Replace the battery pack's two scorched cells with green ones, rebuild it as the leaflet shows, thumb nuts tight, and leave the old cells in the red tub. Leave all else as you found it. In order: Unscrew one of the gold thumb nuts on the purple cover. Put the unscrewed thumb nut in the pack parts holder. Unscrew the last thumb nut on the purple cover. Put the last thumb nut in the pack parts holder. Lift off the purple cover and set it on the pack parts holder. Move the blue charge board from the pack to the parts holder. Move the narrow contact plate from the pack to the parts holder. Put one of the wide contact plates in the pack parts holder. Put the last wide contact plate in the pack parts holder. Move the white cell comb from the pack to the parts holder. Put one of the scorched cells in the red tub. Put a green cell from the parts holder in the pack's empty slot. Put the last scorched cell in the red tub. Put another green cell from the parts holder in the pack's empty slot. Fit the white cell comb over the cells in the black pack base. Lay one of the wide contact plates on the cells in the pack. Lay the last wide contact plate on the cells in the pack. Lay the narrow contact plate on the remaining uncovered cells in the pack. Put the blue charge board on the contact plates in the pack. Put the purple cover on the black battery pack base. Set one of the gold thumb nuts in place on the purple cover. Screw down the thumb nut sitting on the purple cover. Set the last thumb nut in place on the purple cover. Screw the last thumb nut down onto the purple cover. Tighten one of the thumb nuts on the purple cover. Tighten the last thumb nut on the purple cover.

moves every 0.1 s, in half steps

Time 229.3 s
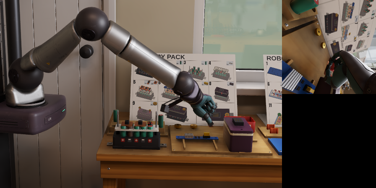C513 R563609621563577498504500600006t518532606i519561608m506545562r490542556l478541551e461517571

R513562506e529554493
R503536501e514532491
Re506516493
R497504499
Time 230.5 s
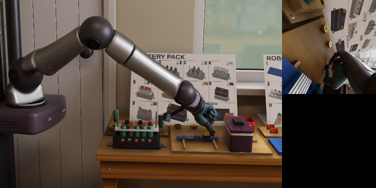C513 R564614621564577497504500600013t518527607i518565608m506545563r490542556l478541551e464523569

R470426488500500504500t498487501i498513499m500498507r500499506l501498505e465434515
R443418474502500510500t499493499m500498507l500499504e445416514
R413426462501500519500m500500506r500500503l500500503e431410511
R393436455502500523500m500501505r500500502l500500502e422414508
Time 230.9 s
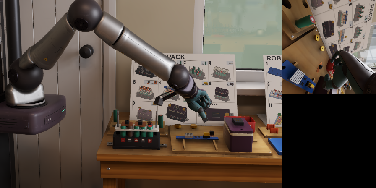C513 R554601617559581498504500600027t516517607i516577607m506543572r490540562l478539556e456510571

R383446450501500525500r500500502
R378450450502500527500r500500502l500500502
R378450450502500527500r500500502
R377452450502500527500r500500502l500500502
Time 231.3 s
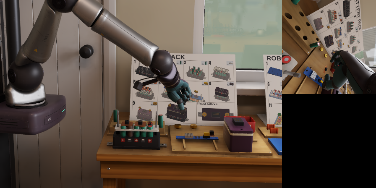C513 R533592609546589498504500600028t516518606i516577607m506544574r490540565l478539558e441497573

R376454449502500527500
R376460449500498528500
R378478450500498528500l501500501
R384496452502500527500
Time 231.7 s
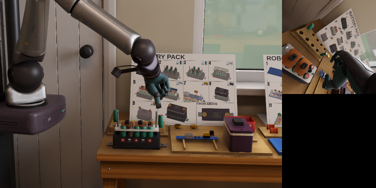C513 R511587600532595499504500600028t516518606i516577607m506544574r490540566l479539560e426487577

R402510460502500523500
R424512469500500517500
R454510481500498511500
hold
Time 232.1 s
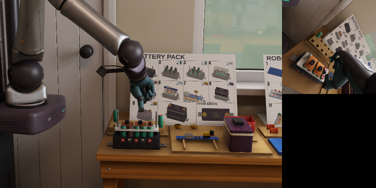C513 R499589595523597499504500600028t516518606i516577607m506544574r490540566l479539560e421485579

hold
hold
hold
R498524501t500505500i500495500
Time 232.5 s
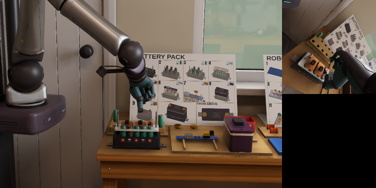C513 R499589595522597499504500600028t516518606i516577607m506544574r490540566l479539560e421485579

R498550501
R497564499500502500500i501495500
R497556499t501502500i501495500
R497534499
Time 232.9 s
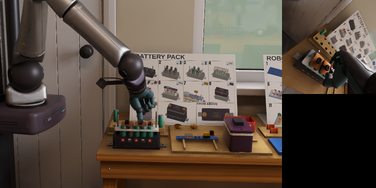C513 R499599595522597499504500600019t517523606i517570607m506544574r490540566l479539560e425488574

Rt500499500i500497500
Rt500500499i500497499l500500499
Rt500503500i500499500l500499500
Rt500502500i500498500l500500499
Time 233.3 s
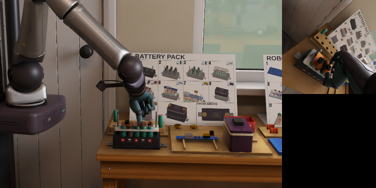C513 R499600595522597499504500600016t517524606i517567607m506544574r490540566l479539559e425489573

Rt500503501i500496501l500500501
Rt501504500
Rt501504500i501495500
Rt501504500i501495500
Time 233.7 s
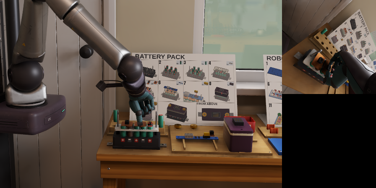C513 R499600595522597499504500600010t517528606i518563608m506544574r490540566l479539560e425489573

Rt500503500i500499500
Rt500503500l500500499
Rt500503500i500501499
Rt500504500
Rt500500499i500497499
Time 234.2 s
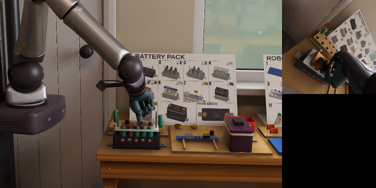C513 R499600595522597499504500600006t517532607i518563608m506544574r490540566l479539559e425489573

Rt501502498i501494498m500500498r500500499l500500499
Rt501505497i502491497m500500497r500500497l501500497
Rt501506497i502492496m500500497
R497496499t500507497i501492496m500500497r500500497l501501497
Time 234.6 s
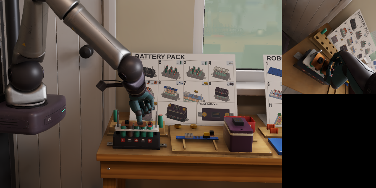C513 R499600595522597499504500600005t518532606i519561608m506544571r490540563l479539557e425489573

R497478499m500500497r500500497
R498452501m500500497l500500498e483478530
R501424502m500500497r500500497l500500498
R509412507
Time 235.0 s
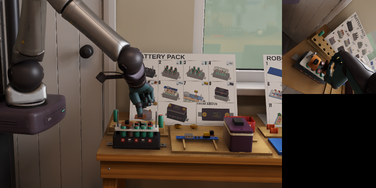C513 R499592595523597499504500600005t518532606i518561608m506544567r490540559l479540554e423486577

R538430520m500500497r500501497l500501498
R569460536
R594496550
R605520557m500501498r499501499l500501499
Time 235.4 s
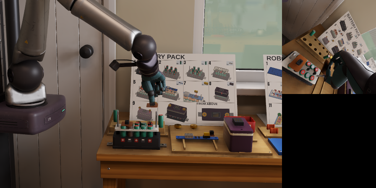C513 R511585601522598499504500600005t518532606i518561608m506544564r490541557l479541552e426486580

R605540557
R602550555
R600560554r500501499
R597564553
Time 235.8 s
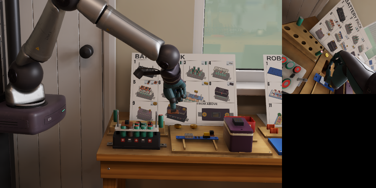C513 R529594610522598499504500600006t518532606i518561608m506545563r490542556l478542552e443495577

R596566551
R594566550
R580574542
R561578532
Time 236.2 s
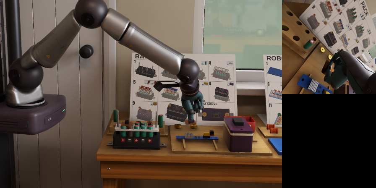C513 R545607619522598499504500600006t518532606i518561608m506545563r490542556l478542551e459508580

R535572519
R515558507
R503536501
hold
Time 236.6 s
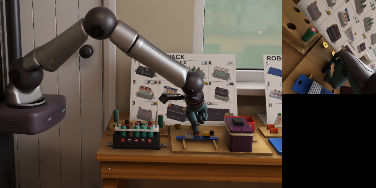C513 R548616620522598499504500600006t518532606i518561608m506545563r490542556l478542551e466517580

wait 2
Rt500505498i501494497
R498500501t500502499i500498499
Rt500499500i500501500
R498494501t500497500i500503500
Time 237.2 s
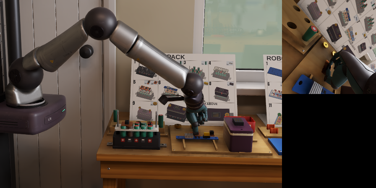C513 R548617621522597499504500600006t518532606i518562608m506545563r490542556l478542551e466517580

R497476499t500494502i500505500
R497452499t498485501i498515499m500499505r500500503l500499502
R497424497t498487501i498512499m500498507r500499504l501498505e479460517
R492408497t499492500i499508500m500499507r500498507
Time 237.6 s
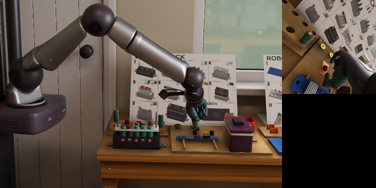C513 R548610620523597499504500600025t516519607i516575607m506543567r490542559l478540554e464513581

R470408488501498504500t500499499m500500506l500499502
R442418477500498506500r500501503l500500502
R416436463500500511500r500500502
R398448457500500511500m500500501r500500502
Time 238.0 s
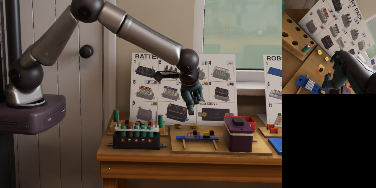C513 R542597618521598499504500600028t516517607i516577608m506543573r490541564l478539557e455503581

R388458453501500513500l500500502
R385460451501500513500
R384466452501500515500
R384474452501500515500
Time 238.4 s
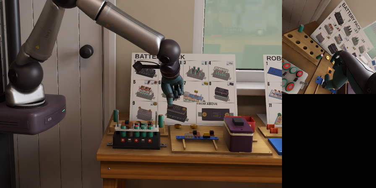C513 R521589609513599499504500600027t516518606i516577608m506543574r490541566l478539559e440493580

R383488450501500515500
R381498451501500515500
R385506451501500513500
R393510455501500513500
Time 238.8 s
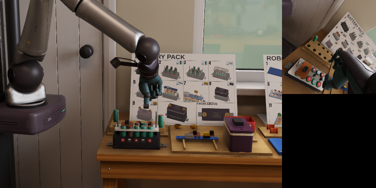C513 R500588601505600500504500600027t516518606i516577608m506543574r490541566l478539559e428486581

R414508464500500511500
R434506473
R460504485500498504500
hold
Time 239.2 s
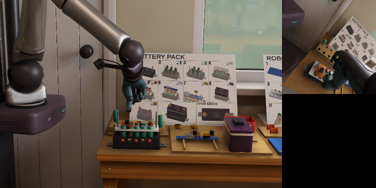C513 R488589595501600500504500600027t516518606i516577608m506543574r490541566l478539559e422484582

hold
R498500501501500502500
hold
hold
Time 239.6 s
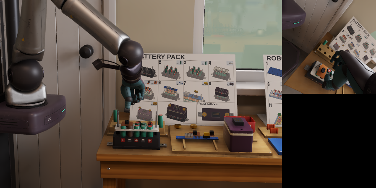C513 R487589595500600500504500600027t516518606i516577608m506543574r490541566l478539559e422484582

R497524499t500505500i500495500
R497548499
R497562499t501504500i501495500
R498556501i501495500
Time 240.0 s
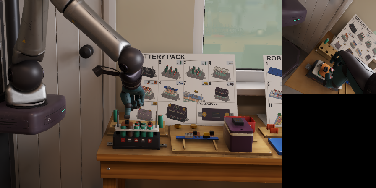C513 R487596595500600500504500600020t516522606i517572608m506543574r490541566l478539559e425486579

R498536501
Rt500501500i500497500
Rt500503500
Rt500500499i500499500
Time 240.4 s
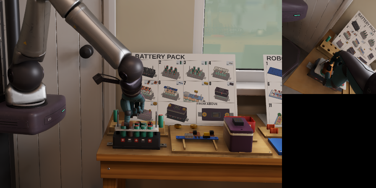C513 R487600595500600500504500600017t517523607i517568608m506543574r490541566l478539559e427488576

Rt500502499i501496499m500500499r500500499l501500499
Rt500500499i500499500m500500501r500499500l501500500
Rt500503500i500496500
Rt500504501i500496501r500500501
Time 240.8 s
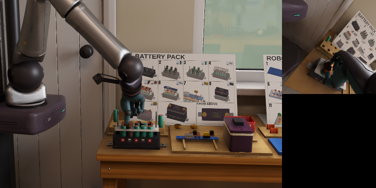C513 R487600595500600500504500600013t517526606i518564608m506543574r490540566l479539559e427488576

Ri501495500
Rt501504501i501495500
Rt501503500i500500499
Rt501503500
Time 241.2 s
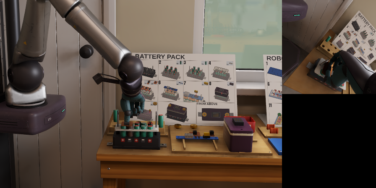C513 R487600595500600500504500600007t518531607i518562608m506543575r490540566l479539559e427488576

Rt500501499i500499499
Ri501495499m500500499r500500499
Rt500504497i501492497m500500497r500500497l500500498
R498494501t500506497i501491496
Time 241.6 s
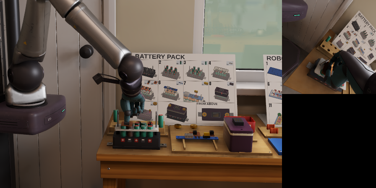C513 R487600595500600500504500600005t518531606i518561608m506543572r490540564l479540558e427488576

R499476498m500500497r500500497l501500497
R499454498t501507497i502491496m500500497r500500497
R499428498m500500497r500500497l501500498
R503414503m500500497r500500497l500500498
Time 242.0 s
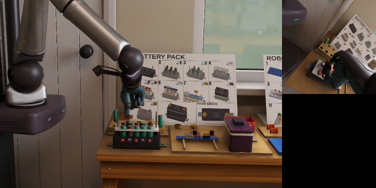C513 R487592595500600500504500600005t518532606i519561608m507543569r490540561l479540555e424486579

R528424517t500506497m500500497r500500497l500500498
R556450534
R585484549m500500497r500501498l500501498
R598508557
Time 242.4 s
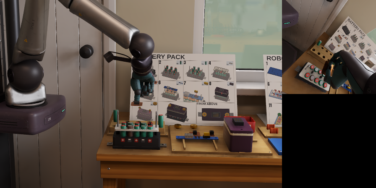C513 R495584600500600500504500600005t518532606i519561608m507543566r491540558l479540553e425485582

R604522561e586540491
R604528561m500501498r499501499l500501499
R604532561
R602536560
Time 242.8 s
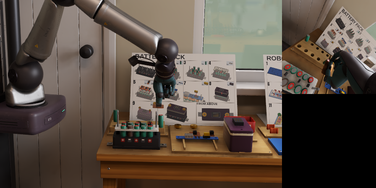C513 R516589611499600500504500600005t518532606i519561608m507544563r490542557l478541552e441492581

R601542558m500501499r500501499
R593548555
R571564541
R544580526
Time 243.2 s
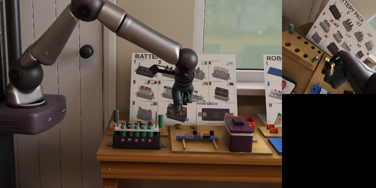C513 R531599620499600500504500600006t518532606i519561608m507545562r490542556l478541551e456503583

R519590512
R506590504
R500576500
R497556499
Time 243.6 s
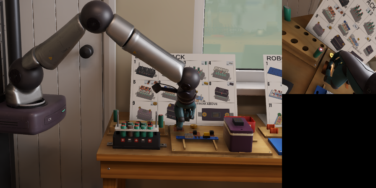C513 R533614621499600500504500600006t518532606i519561608m507545562r490542556l478541551e463512581

R497532499
hold
hold
hold
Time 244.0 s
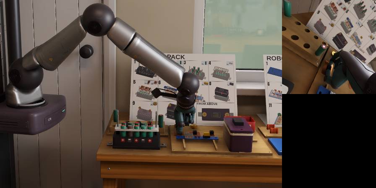C513 R533617621500600500504500600006t518532606i519561608m507545562r490542556l478541551e465514581

Rt500505498i501493497
R499500498t500502499i500497499
Rt500499500i500501500
R499496498t500496500i500503500
R498482501t500494501i500505500
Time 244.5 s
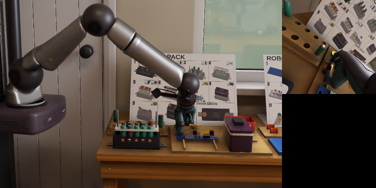C513 R533617621500600500504500600010t518529606i519563608m507545562r490542556l478541551e465514580

R498464501t499492501i499509499m500499505r500500503l500499502
R498446501t499496499i499506499m500498507r500499504l500498505
R497436499t499499499m500499508r500498507l500499504
R497438499i499500500m500500506
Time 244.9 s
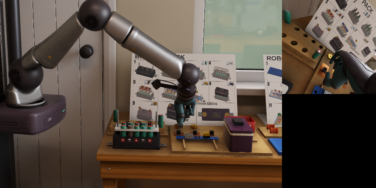C513 R533608621500600500504500600017t517524606i518570608m507543570r490540562l478540556e462510581

R497450499m500500505r500499505l500500502
R497470499r500500502
Rr500500502
Rl501500502
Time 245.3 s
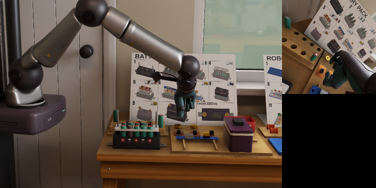C513 R533603621500600500504500600017t517524606i517569608m507543574r490540566l479540558e460507582

R498498501
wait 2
Rt501498504i500503506m499500504
Rt501489514i501515515m499505523
Rt500475517i503527516m498524542l500499501
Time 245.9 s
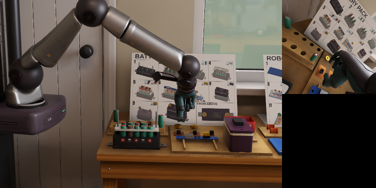C513 R533603621500600500504500600030t518517617i517581620m506545590r490540566l479540559e460507582

Rt498469511i504527509m499555543
Rt499477503i506519501m499550526
Rt498489499m503535506
Rt499495499m502516500
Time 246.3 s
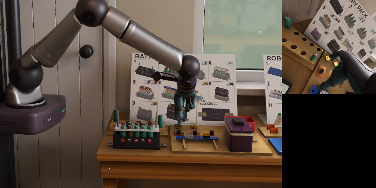C513 R533603621500600500504500600096t516490623i523605624m505601625r490540566l479539560e460507582

hold
hold
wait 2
R486482490t500505501i500493501m500494499
R471464479t500512501i500485501m500488499
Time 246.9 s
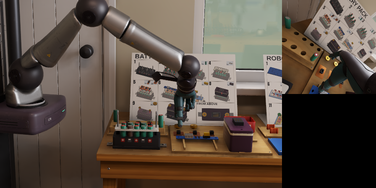C513 R533603621500600500504500600096t515488623i523605624m506606626r490540566l479539560e459507582

R451436465t500515501i500486501m500488500
R437420458t500503501i500501500m500499501e427436500
R425408449t500508500i500498500m500496500r500500499l500500499
R417410446t500503500i500499500m500498500r500501500
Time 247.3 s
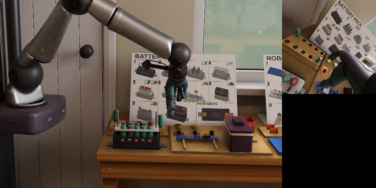C513 R523590614500600500504500600080t515500625i523594626m506595626r490540566l479539560e448497581

R406436437t500509500i500495500m500495500r500500499
R397470430t500511500i500494500m500494500r500500497l501500497
R397508430t499500500i500501500m500499500r500500501l500500501
R404532434t499495500i500501500m500499500r500500501
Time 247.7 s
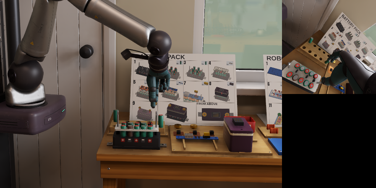C513 R506583603500600500504500600063t515511625i523588626m506589625r490540564l479539558e433488581

R423542448t500493499m500501500l500500502
R441538462
R464522479
hold
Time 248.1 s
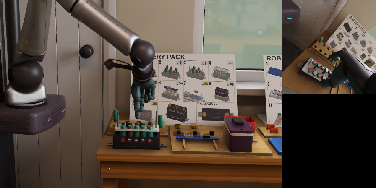C513 R495589595500600500504500600071t515504624i523590626m506590625r490540566l479539560e427487579

hold
R497500499
hold
R498504501
R500526500
